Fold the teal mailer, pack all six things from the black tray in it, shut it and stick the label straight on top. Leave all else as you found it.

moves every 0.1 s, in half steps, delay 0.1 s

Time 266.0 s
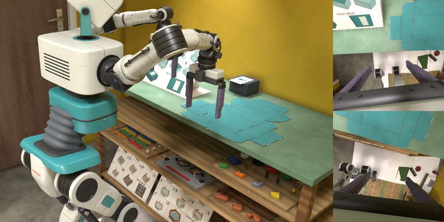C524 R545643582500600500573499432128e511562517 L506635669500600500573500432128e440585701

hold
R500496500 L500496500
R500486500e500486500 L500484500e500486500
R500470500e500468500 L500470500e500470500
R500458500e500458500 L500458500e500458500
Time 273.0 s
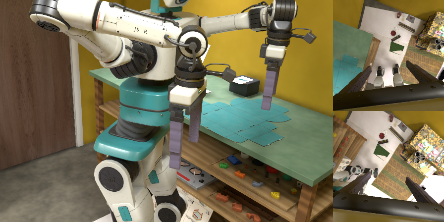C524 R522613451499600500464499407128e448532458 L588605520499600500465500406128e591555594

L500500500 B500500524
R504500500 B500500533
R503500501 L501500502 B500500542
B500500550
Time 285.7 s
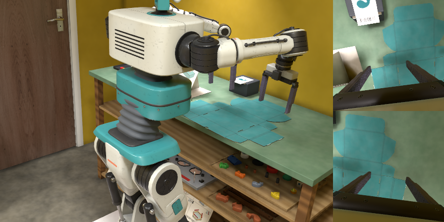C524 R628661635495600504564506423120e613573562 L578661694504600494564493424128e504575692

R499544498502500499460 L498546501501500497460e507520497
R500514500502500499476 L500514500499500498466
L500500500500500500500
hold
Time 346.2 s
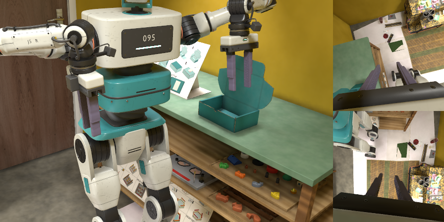C524 R458618488507600505558500418043e382564494 L569607555510598486419500442060e599544629

B439500500
B444500500
B451500500
B460500500
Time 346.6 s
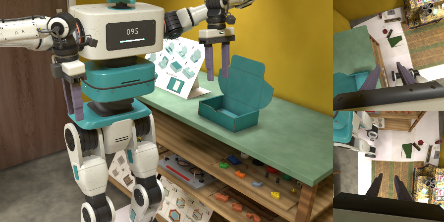C524 R442618510507600505557500418043e367564516 L554607577510598486419500442060e584544651

B470500500
R501502497 B482500500
hold
B500500505
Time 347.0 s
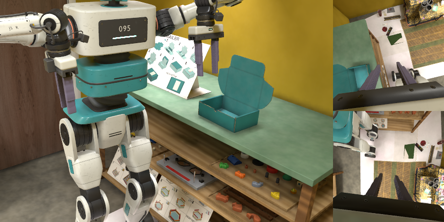C524 R435618519507600504557499418043e359564528 L547607587510598485419500442060e576544662

B501500514
B500500524
R501498502 B499500533
B499500541
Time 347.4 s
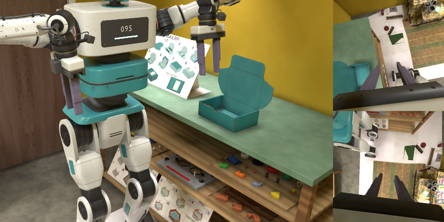C524 R444618518507600505563500422043e366564522 L551607593511598486423500437060e573544671

B499500549
L501500502 B500500556
B500500562
R503500501 B500500568
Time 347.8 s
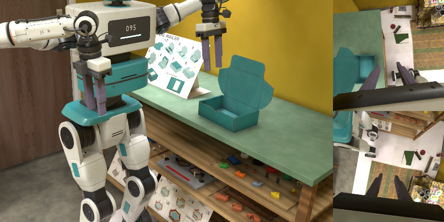C524 R460618519506600506573500432043e380564513 L555607608513598488432500426060e568544686

B500500573
L501500502500498500500 B500500576
B500500578
B500500580
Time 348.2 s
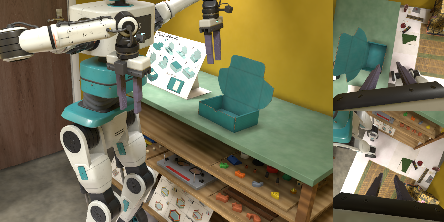C524 R489618525504600508588500453043e416564499 L558607636516598492454500411060e549544717

R500500500499498498500 B500500581
B500500580
R500500500500500500500 B500500577
B500500574
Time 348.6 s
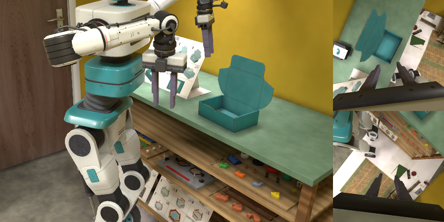C524 R514618539502600508597500476043e450564495 L554607663517598496477500403060e525544739

B500500571
B500500566
L499500498 B500500560
R499500498 B500500553
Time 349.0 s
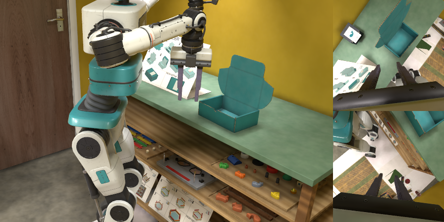C524 R530618552500600509600500494043e472564497 L547607681518598499495500400060e507544750

B500500546
B500500537
B500500528
B500500520
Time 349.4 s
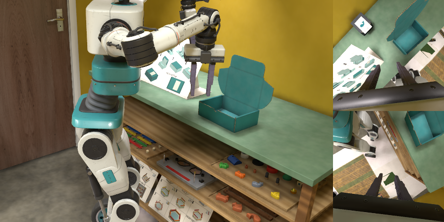C524 R540618564499600508600500508043e493564502 L539607695518598501509500400060e488544758

R499500498 L501500497 B500500511
L501500497501502502500
R499500498 Le499494498
L500500500500500500500
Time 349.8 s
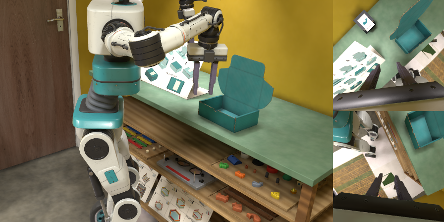C524 R542618566499600509599500510043e496564503 L538607696517599502510500401060e486544758

hold
hold
hold
L482506526499500503500
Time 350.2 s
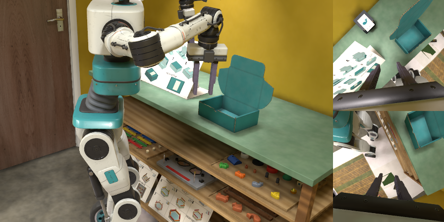C524 R542618566499600509599500510043e495564503 L538607696517599502510500401060e486543758

L463512555500502506500
L440518578499502509500
L426522592500502511500
L421526602500502513500
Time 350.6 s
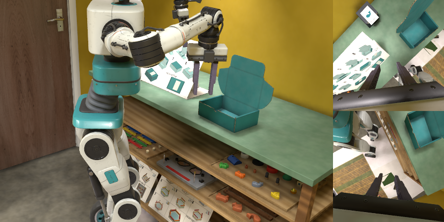C524 R542618566499600509599500510043e495564503 L529610709512599501509499400060e476551765

L420526605501502515500
L419524603501502515500
L425522596500504513500
L438518579500502513500
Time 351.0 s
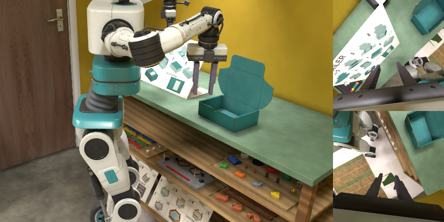C524 R542618566499600509599500510043e495564503 L511616731503600499507499400060e453571772

L453514562502502510500
L460512553503502507500e454522492
L456514555502502506500e444506487
L439520572500506506500e421510478
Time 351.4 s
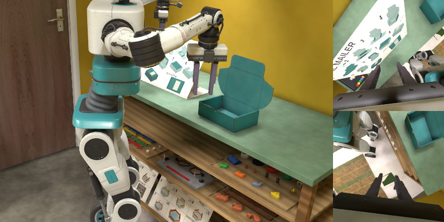C524 R542618566499600509599500510043e495564503 L501619745497600499506499400060e440582770

L427528589499514503500e401514464
L422530593497524493500e380504447
L424530593494532485500e380486436
L424528593496538482500e398466433
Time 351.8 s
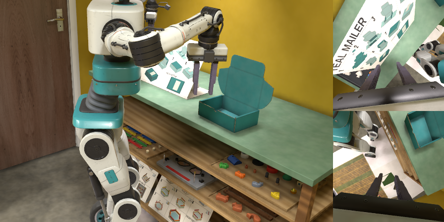C524 R542618566499600509599500510043e495564503 L483626766501600495488495401060e412583759

L426528592496538482500e420466440
L425534590496538482500
L427542585495538481475
L430556582495538481500
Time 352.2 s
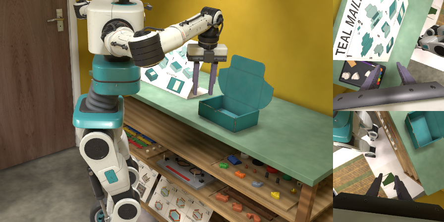C524 R542618565499600509599500510043e495564503 L468632783510599490463494407060e401579750

L433568577495538481500
L439576570495538481500e511534507
L447580565496536482500
L463572550497530486500
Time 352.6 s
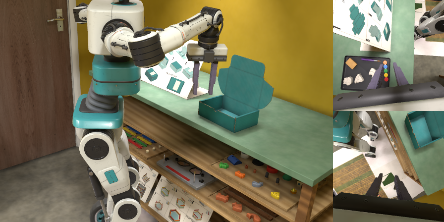C524 R542618566499600509599500510043e495564503 L453647799521596479438497422035e400585748

L478556534499520492500
L493532515500510496500
hold
hold
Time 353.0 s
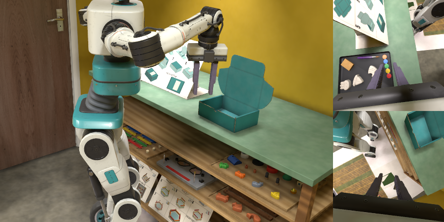C524 R542618566499600509599500510043e495564503 L449656805524594475428500431035e405589752

hold
L501500502
hold
L513510495500496500500
L536530482500490500500
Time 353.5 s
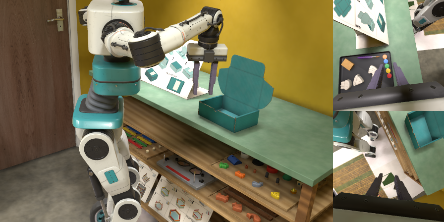C524 R542618566499600509599500510043e495564503 L449656805524594475429500430035e405589752

L545552479500486500500
L538570482500486500500
L524570489
L511556494500496500500
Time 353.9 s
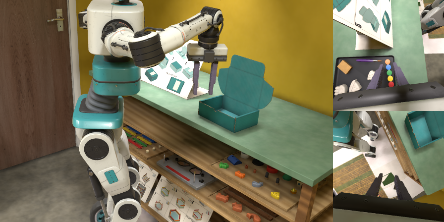C524 R542618566499600509599500510043e495564503 L457667801525594477435499424035e405593751

L504536499
hold
L500502500
L500500500502500499494
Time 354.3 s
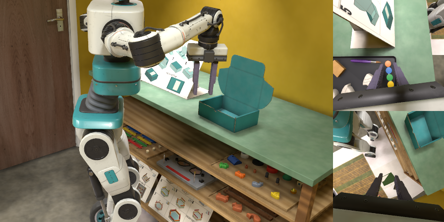C524 R542618566499600509599500510043e495564503 L458675801526594478436499423035e406596751

hold
hold
hold
L500500500500500500494
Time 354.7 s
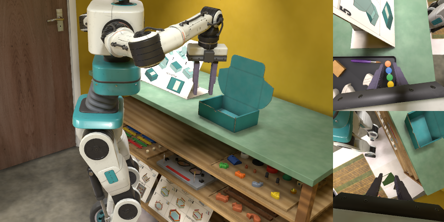C524 R542618566499600509599500510043e495564503 L458675801526594479436500423029e406596751

hold
L500500500500500500494
hold
L500500500500500500494
